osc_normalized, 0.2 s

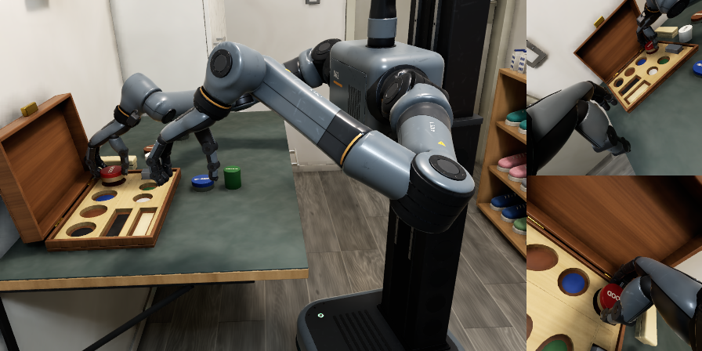R 711 -121 851, 0 0 -100, 98 -20 0, 50, tips 17 13 124, 26 78 125, 6 80 125, -15 72 121. L 521 217 963, 0 0 -100, -94 35 0, 72, tips 17 -2 124, 28 -91 125, 6 -91 125, -17 -91 121. Base. Camera 535 991 1296, -18 -89 -41, -98 21 -4

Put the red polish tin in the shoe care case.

[-0.005, 0.013, -0.028, 0.000, 0.000, 0.000, 0.27, 0.000, 0.000, 0.000, 0.000, 0.000, 0.000, 0.000, 0.000, 0.000, 0.000, 0.000, 0.000, 0.000, 0.000, 0.000, 0.000, 0.000, 0.000, -0.50, 0.000, 0.000, 0.000, 0.000, 0.000, 0.000, 0.000, 0.000, 0.000, 0.000, 0.000, 0.000, 0.000, 0.000, 0.000]
